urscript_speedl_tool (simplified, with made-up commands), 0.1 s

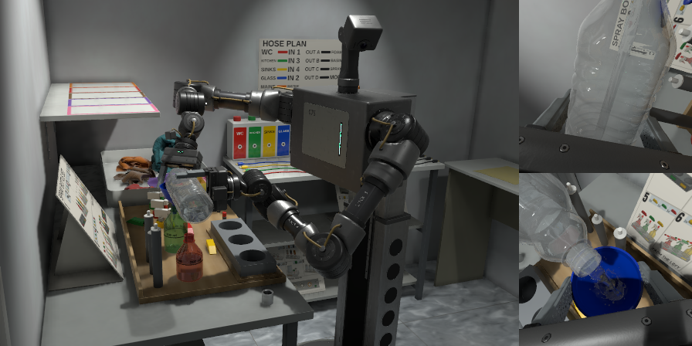R -240 476 1424, -17 76 -62, -97 0 26, 84. L -196 431 1255, -94 0 -33, -1 100 3, 79. Base. Camera 695, 1 29 96, 100 -2 0

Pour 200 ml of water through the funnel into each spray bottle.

right: speedl(in_tool([0.000, 0.000, 0.000, 0.00, 0.00, 0.00]), a=5)
right: rq_move(68)
left: speedl(in_tool([0.000, -0.003, -0.006, -0.03, 0.00, 0.10]), a=5)
left: rq_move(90)
set_base([0.000, 0.000, 0.00])
